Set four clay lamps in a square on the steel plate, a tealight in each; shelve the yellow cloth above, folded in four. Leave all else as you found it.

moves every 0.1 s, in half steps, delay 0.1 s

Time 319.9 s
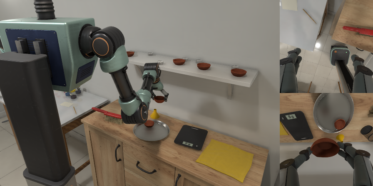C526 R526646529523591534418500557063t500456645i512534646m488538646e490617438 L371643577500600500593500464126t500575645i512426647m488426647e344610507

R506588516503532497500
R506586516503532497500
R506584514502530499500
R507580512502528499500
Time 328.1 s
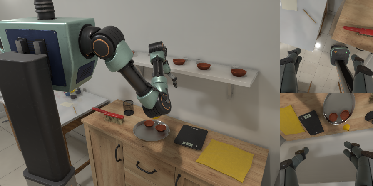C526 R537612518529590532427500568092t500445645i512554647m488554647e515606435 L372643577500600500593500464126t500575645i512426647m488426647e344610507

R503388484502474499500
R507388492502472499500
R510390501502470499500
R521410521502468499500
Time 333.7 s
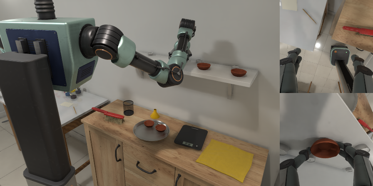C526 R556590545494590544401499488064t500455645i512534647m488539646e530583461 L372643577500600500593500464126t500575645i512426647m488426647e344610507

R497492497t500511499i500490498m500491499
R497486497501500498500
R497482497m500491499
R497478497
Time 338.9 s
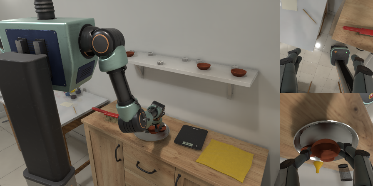C526 R516694517493589544401499486061t500457645i512533646m488538646e490616422 L371643577500600500593500464126t500575645i512426647m488426647e344610507

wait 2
R499506498
R497516497501498498500
R497524497
R499526498
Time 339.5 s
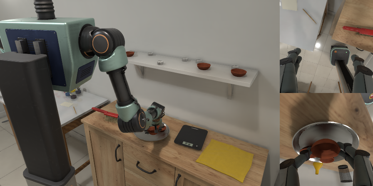C526 R516696517493590544401500485061t500457645i512533646m488538646e489617423 L371643577500600500593500464126t500575645i512426647m488426647e344610507

R501524498
R501522498
R499518498
R499514498
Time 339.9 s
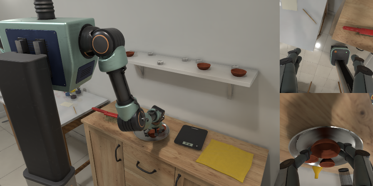C526 R516702516493590544401500485061t500457645i512533646m488538646e489617425 L371643577500600500593500464126t500575645i512426647m488426647e344610507

R499510498
R501506498
hold
hold
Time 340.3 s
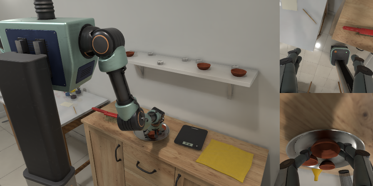C526 R516704516493589544401500485061t500457645i512533646m488538646e488617426 L371643577500600500593500464126t500575645i512426647m488426647e344610507

hold
Rt500505500i500496500m500496500
Rt500501500i500499500m500499500
Rt500498500i500502500m500502500
Rt500497500i500503500m500503500
Rt500496500i500504500m500504500
Rt500492500i500512500m500508500
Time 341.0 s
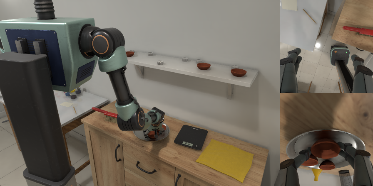C526 R516704516493589544401500485065t500455645i512535647m488540646e488617427 L371643577500600500593500464126t500575645i512426647m488426647e344610507

Rt500488500i500518500m500514500
Rt500492500m500512500
Rt500496500
hold
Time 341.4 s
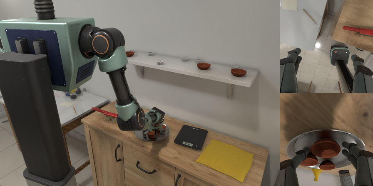C526 R516704516493589544401500485089t500445645i512551647m488551647e488617427 L371643577500600500593500464126t500575645i512426647m488426647e344610507

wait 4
R498498499
hold
hold
hold
R501496498
hold
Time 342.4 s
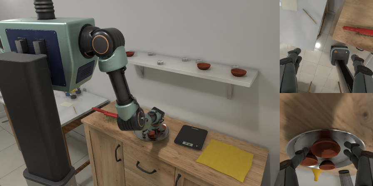C526 R516704517493590544401500485092t500445645i512554647m488554647e488617427 L371643577500600500593500464126t500575645i512426647m488426647e344610507

hold
hold
R499484498
R499468498
R501450498
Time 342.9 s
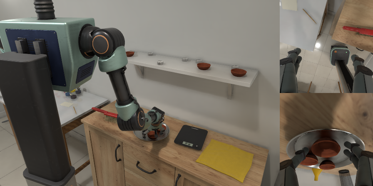C526 R516703516493590544401500485092t500445645i512554647m488554647e488617426 L371643577500600500593500464126t500575645i512426647m488426647e344610507

R502438499
R508422500498502501500
R515408500494506500500
R521398498492508500500
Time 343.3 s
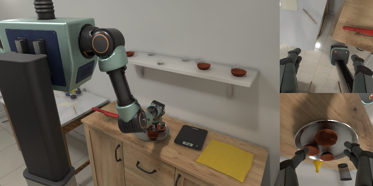C526 R517691516493590544401500485092t500445645i512554647m488554647e490616421 L371643577500600500593500464126t500575645i512426647m488426647e344610507

R524398497492510500500
R524396497492510500500
R524394497492512500500
R524394495492512500500
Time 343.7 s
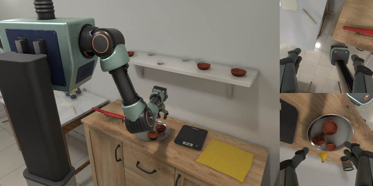C526 R522670516497592539400500492092t500444645i512554647m488554647e498613418 L371643577500600500593500464126t500575645i512426647m488426647e344610507

R525396493492512500500
R524396490494514500500
R524396490494514500500
R524396490491514502500
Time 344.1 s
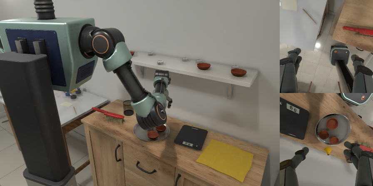C526 R527649515500594534400500501092t500444645i512554647m488554647e510607419 L372643577500600500593500464126t500575645i512426647m488426647e344610507

R526396491491514502500
R526396491494514500500
R526396491496514501500
R526396489496514501500
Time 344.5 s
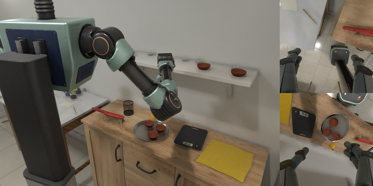C526 R532628513503596529401500512092t500444645i512554647m488554647e524598422 L372643577500600500593500464126t500575645i512426647m488426647e344610507

R529396488496514501500
R532400484496514501500
R532402484498514501500
R534402483500514500500
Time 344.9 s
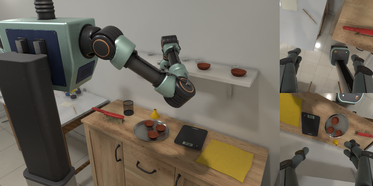C526 R538607511505597526402500522093t500444645i512554647m488554647e536584424 L372643577500600500593500464126t500575645i512426647m488426647e344610507

R538404484500514500500
R547408489500512500500
R556418495502508501500
R574436505505506497500
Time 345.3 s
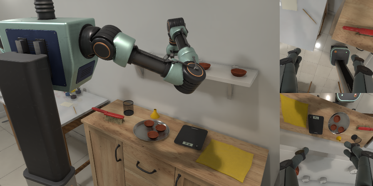C526 R546588508508597525405500531093t500444645i512554647m488554647e544570425 L372643577500600500593501464126t500575645i512426647m488426647e344610507

R585460517507502496500
R591480525507498498500
R590494528507496498500
R579506529505496497500
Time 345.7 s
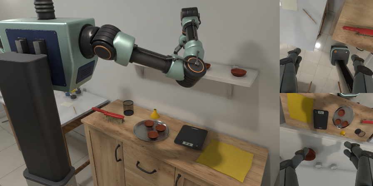C526 R563578512509595528405499533093t500444645i512554647m488554647e545568431 L372643577500600500593501464126t500575645i512426647m488426647e344610507

R569512529506498495500
R557510525504498495500
R552508522503498497500
R542508519503496497500
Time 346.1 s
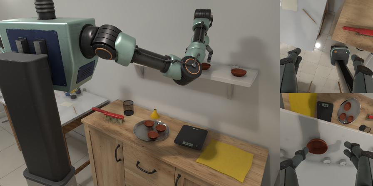C526 R578580518509594532405499530093t500444645i512554647m488554647e543570441 L372643577500600500593501464126t500575645i512426647m488426647e344610507

R535510516
R526506512
R517502507
R506500502501500498500
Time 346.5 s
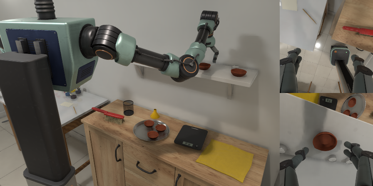C526 R587582521509594533404499528093t500444645i512554647m488554647e542570448 L372643577500600500593501464126t500575645i512426647m488426647e344610507

hold
R497498497
hold
R499500498
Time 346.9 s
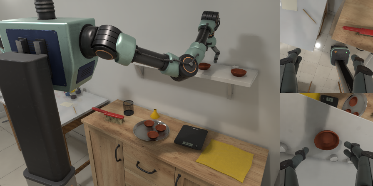C526 R588582522509594533404500528093t500444645i512554647m488554647e542570448 L372643577500600500593501464126t500575645i512426647m488426647e344610507

R497508497
R494518498
R492524498502500501500
R492526498
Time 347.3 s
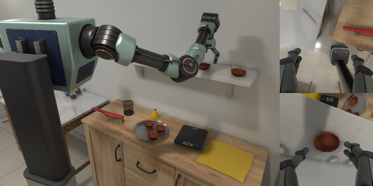C526 R587585522509594533404500528093t500444645i512554647m488554647e542571448 L372643577500600500593501464126t500575645i512426647m488426647e344610507

R493522496
R495516496
R497508497
hold
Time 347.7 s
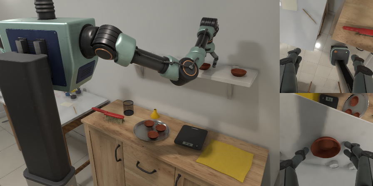C526 R587590522509594534404499528093t500444645i512554647m488554647e542573445 L372643577500600500593501464126t500575645i512426647m488426647e344610507

hold
hold
R497496497
hold
R495494496
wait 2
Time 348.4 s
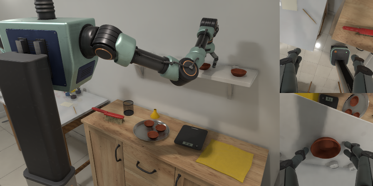C526 R587590522509594534404499528093t500444645i512554647m488554647e542573444 L372643577500600500593501464126t500575645i512426647m488426647e344610507

hold
Rt500507500i500495500m500495500
hold
Ri500495500m500495500
Rt500502500i500495500m500495500
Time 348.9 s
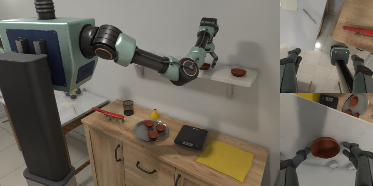C526 R586590522509594534404499528083t500450645i512550647m488550646e542573444 L372643577500600500593501464126t500575645i512426647m488426647e344610507

Ri500495500m500495500
Rt500501500i500495500m500495500
Rt500502500i500495500m500495500
Rt500503500i500495500m500495500
Rt500504500i500495500m500495500
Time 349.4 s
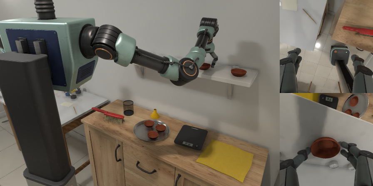C526 R586590522509594534404499528076t500451645i512544647m488545646e542573444 L372643577500600500593501464126t500575645i512426647m488426647e344610507

Rt500504500i500495500m500495500
Rt500504500i500495500m500495500
Rt500505500i500495500m500495500
Rt500499500i500495500m500500501
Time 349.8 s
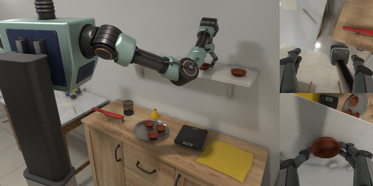C526 R586590522509594534404499528067t500455645i512539647m488540647e542573444 L372643577500600500593501464126t500575645i512426647m488426647e344610507

Rt500499500i500495500
Rt500503500i500499500m500498500
Rt500509500i500497500m500494499
Rt500513499i500495499m500491498
Ri500493499m500492499
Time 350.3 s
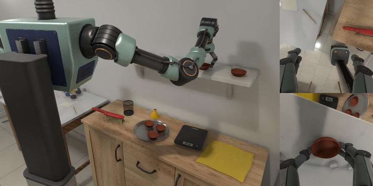C526 R586590522509594534404499528064t500457646i512537647m488538647e542573444 L372643577500600500593501464126t500575645i512426647m488426647e344610507

Rt500511499i500491499m500491499
hold
R497492497
R497486497
R495482496501500498500
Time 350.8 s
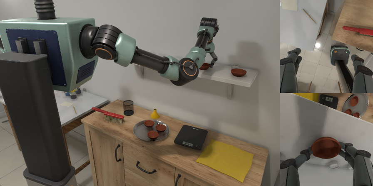C526 R586590522509594534404499528062t500458645i512536647m488538647e542573444 L372643577500600500593501464126t500575645i512426647m488426647e344610507

R495480496
R495478494
R497476495
R497478495
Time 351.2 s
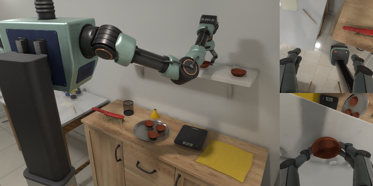C526 R586586521510594534404500528062t500458645i512536647m488538647e542572445 L372643577500600500593501464126t500575645i512426647m488426647e344610507

R497482495
hold
hold
hold
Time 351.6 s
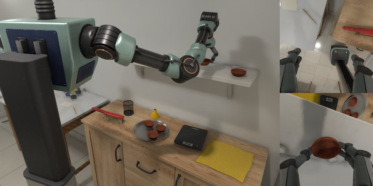C526 R586583521510594534404500528062t500458645i512536647m488538647e543570445 L372643577500600500593501464126t500575645i512426647m488426647e344610507

hold
hold
R496500499
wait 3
B502504501
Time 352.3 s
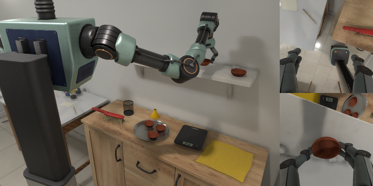C526 R586583521510594534404500528062t500458645i512536647m488538647e543571445 L372643577500600500593501464126t500575645i512426647m488426647e344610507

B507514502
B515528503
B522541504
B525548505
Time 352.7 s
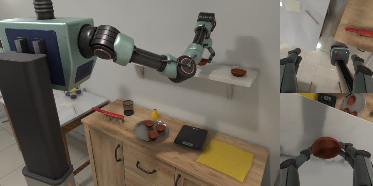C526 R582584526509593534404499528062t500458645i512536647m488538647e538571451 L367642581499600501594501465126t500575645i512426647m488426647e339610511

B525548506
R493494502 B521539505
B515527503
hold
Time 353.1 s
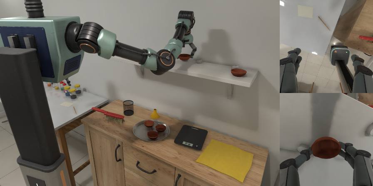C526 R563583548510594533403501526062t500458645i512536647m488538647e524571468 L348645599500600500594500466126t500575645i512426647m488426647e324610526

hold
hold
hold
hold
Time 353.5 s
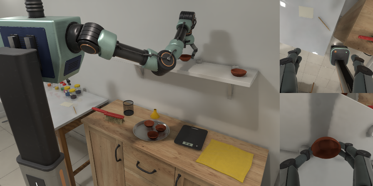C526 R566583545509594534404499526062t500458645i512536647m488538647e523570469 L350642597499600501594501466126t500575645i512426647m488426647e322610528

hold
hold
hold
hold
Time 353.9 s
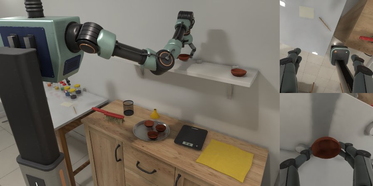C526 R563583548509594534403500526062t500458645i512536647m488538647e522571471 L348644599500600500594500466126t500575645i512426647m488426647e322610528

hold
R498498493
R485494495
R469490493498502501500
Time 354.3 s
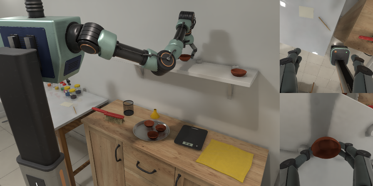C526 R565583546509594534404500526062t500458645i512536647m488538647e522571470 L349643598499600500594501466126t500575645i512426647m488426647e322610528

R455488483
R445484473498504501500
R434480464498504501500
R424478461496506501500
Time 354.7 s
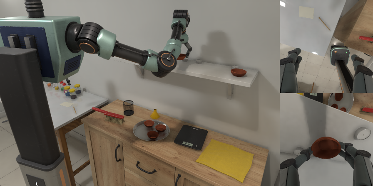C526 R555581543509594532404500529062t500458645i512536647m488538647e523571465 L349643599500600500594500466126t500575645i512426647m488426647e322610528

R416480459495506503500
R410482459495506503500
R406486460494508505500
R404490459493510504500
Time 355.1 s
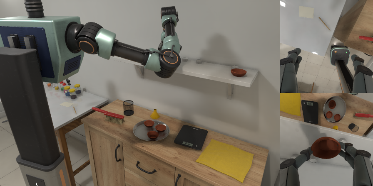C526 R538578535510595529406500533062t500458645i512536647m488538647e526566454 L349643598499600500594501466126t500575645i512426647m488426647e322610528

R407502460493510504500
R411516461493512504500
R423540465492516506500
R437562473490520505500
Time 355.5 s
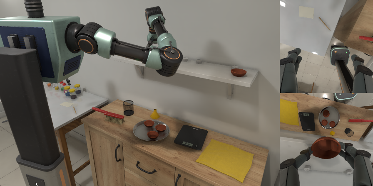C526 R520580528511597523409500541062t500458645i512536647m488538647e527562447 L349643598500600500594501466126t500575645i512426647m488426647e322610528

R457580483492520506500
R471594493494522505500
R484596499498522501500
R485600502500522500500
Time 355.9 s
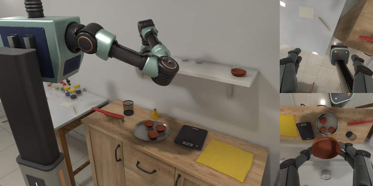C526 R512597525510598517416500554062t500458645i512536647m488538647e523572446 L349643598500600500594501466126t500575645i512426647m488426647e322610528

R491596502502522499500
R491596502502522499500
R489594503503524497500
R487596502503524497500
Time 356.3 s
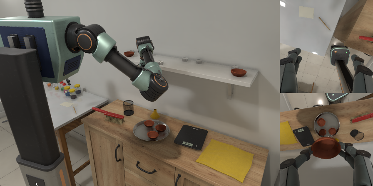C526 R510617526513598516425499566062t500458645i512536647m488538647e512589445 L349643598500600500594501466126t500575645i512426647m488426647e322610528

R484596504503524497500
R482596505504524495500
R479596506504526495500
R479600506504526495500
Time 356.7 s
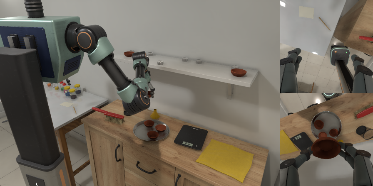C526 R507637528518597515438500578062t500458645i512536647m488538647e493606445 L349643598500600500594501466126t500575645i512426647m488426647e322610528

R479600506504526495500
R480596505504524493500
R480596503504524493500
R483594501504524493500
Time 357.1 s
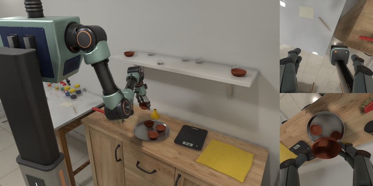C526 R503658529524596513453500588062t500458645i512536647m488538647e472616446 L349643598500600500594500466126t500575645i512426647m488426647e322610528

R485588502504522495500
R483584501504520495500
R483576501504518495500
R484568499502514494500
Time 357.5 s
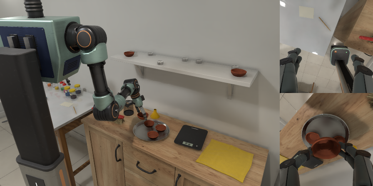C526 R500676530530595511467500594062t500458645i512536647m488538647e459619448 L349643598500600500594500466126t500575645i512426647m488426647e322610528

R487558500501510496500
R491552502502506499500
R496542501
R498534499
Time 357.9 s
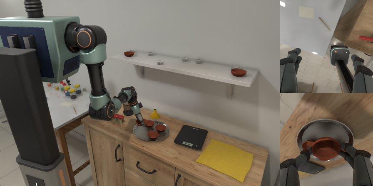C526 R498689530532594509473500596062t500458645i512536647m488538647e453619451 L348643598500600500594500466126t500575645i512426647m488426647e322610528

R500524500500500500500
R500516500
R501508498
hold
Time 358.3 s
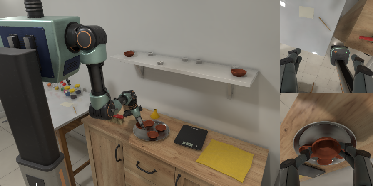C526 R498694530532594509473500596062t500458645i512536647m488538647e453619453 L349643598500600500594500466126t500575645i512426647m488426647e322610528

hold
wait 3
R502498499
hold
hold
